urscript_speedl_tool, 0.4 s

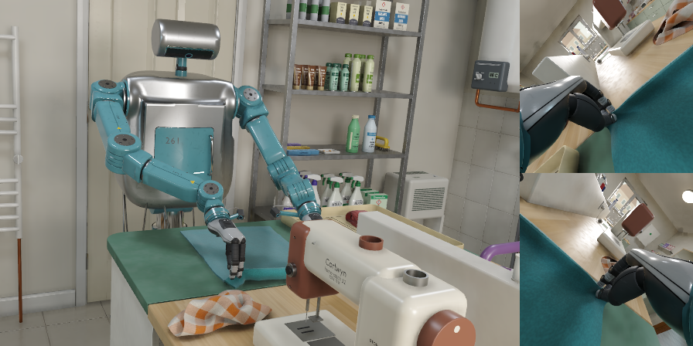R -19 528 1255, 15 94 -30, 40 -34 -85, 1, tips 13 33 124, 22 48 125, 3 49 126. L 196 527 1349, 14 94 -31, -38 33 86, 0, tips 16 -37 123, 21 -54 125, 5 -52 126. Base. Camera 1417, 2 21 98, 100 -7 0

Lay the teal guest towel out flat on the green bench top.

speedl(in_tool([-0.001, -0.003, 0.012, 0.06, 0.00, 0.00]), a=5) # right
rq_move(255) # right
set_thumb([0.000, 0.000, 0.000]) # right
set_index([0.000, 0.000, 0.000]) # right
set_middle([0.000, 0.000, 0.000]) # right
speedl(in_tool([-0.001, 0.004, 0.011, -0.04, 0.00, 0.00]), a=5) # left
rq_move(255) # left
set_thumb([0.000, 0.000, 0.000]) # left
set_index([0.000, 0.000, 0.000]) # left
set_middle([0.000, 0.000, 0.000]) # left
set_base([0.000, 0.000, 0.000])
